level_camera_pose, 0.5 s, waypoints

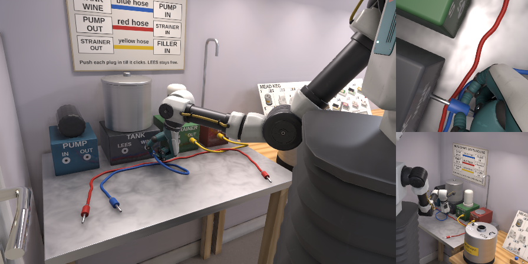R -139 392 781, -78 62 -9, 57 76 31, 4, tips 18 33 106, 18 59 108, 7 45 62, -10 43 56, -22 42 51. Base. Camera 433, 2 35 93, 100 -6 0
R465598445422562491557576531004t500500500i500500500m500500500r500500500l500500500 B500500500

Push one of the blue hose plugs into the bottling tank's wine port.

R465598446422561492556576531000t502519489i505480487r500499500
